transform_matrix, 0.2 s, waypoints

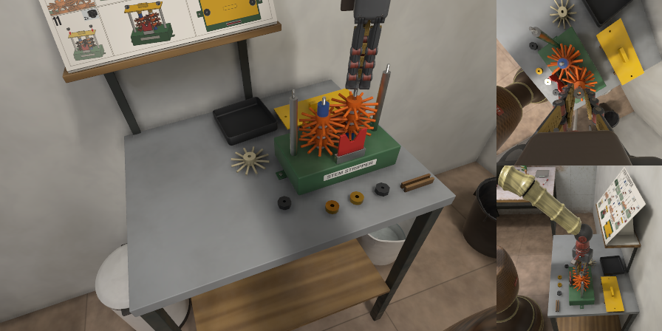R 620 -48 220, 0 0 -100, 90 -45 0, 21. Base. Camera 125 263 545, 70 -9 -71, -24 -97 -11
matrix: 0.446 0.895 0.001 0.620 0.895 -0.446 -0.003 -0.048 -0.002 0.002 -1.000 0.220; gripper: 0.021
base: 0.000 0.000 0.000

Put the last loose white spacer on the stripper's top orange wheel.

matrix: 0.585 0.811 0.002 0.620 0.811 -0.585 0.000 -0.049 0.001 0.002 -1.000 0.215; gripper: 0.012
